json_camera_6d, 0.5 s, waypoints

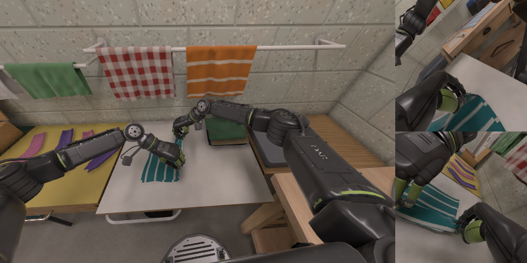R -85 27 687, -8 70 71, -99 -15 3, 0, tips 17 44 123, 21 58 126, 4 58 125, -12 52 121, -28 53 109. L -96 152 572, 18 71 68, -97 2 24, 0, tips 16 -45 121, 21 -59 125, 4 -59 124, -13 -56 122, -28 -58 110. Base. Head -8 45. Camera 588, 0 -70 -71
{"right": {"position": [-0.085, 0.027, 0.687], "rotation": [-0.126, 0.701, -0.701, -0.989, -0.148, 0.030], "gripper": 0.000, "thumb": [0.017, 0.044, 0.123], "index": [0.021, 0.058, 0.126], "middle": [0.004, 0.058, 0.125], "ring": [-0.012, 0.052, 0.121], "little": [-0.028, 0.053, 0.109]}, "left": {"position": [-0.096, 0.152, 0.572], "rotation": [-0.156, 0.701, -0.696, -0.972, 0.017, 0.235], "gripper": 0.000, "thumb": [0.016, -0.045, 0.121], "index": [0.021, -0.059, 0.125], "middle": [0.004, -0.059, 0.124], "ring": [-0.013, -0.056, 0.122], "little": [-0.028, -0.058, 0.110]}, "base": [0.000, 0.000, 0.000], "head": [-0.139, 0.785]}

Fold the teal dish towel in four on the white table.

{"right": {"position": [-0.102, 0.024, 0.686], "rotation": [-0.137, 0.703, -0.698, -0.988, -0.148, 0.045], "gripper": 0.000, "thumb": [0.017, 0.057, 0.117], "index": [0.021, 0.047, 0.121], "middle": [0.004, 0.051, 0.123], "ring": [-0.012, 0.051, 0.121], "little": [-0.028, 0.053, 0.109]}, "left": {"position": [-0.111, 0.150, 0.570], "rotation": [-0.123, 0.701, -0.703, -0.969, 0.067, 0.236], "gripper": 0.000, "thumb": [0.017, -0.054, 0.117], "index": [0.020, -0.051, 0.122], "middle": [0.005, -0.056, 0.123], "ring": [-0.013, -0.056, 0.122], "little": [-0.028, -0.058, 0.110]}, "base": [0.000, 0.000, 0.000], "head": [-0.142, 0.786]}
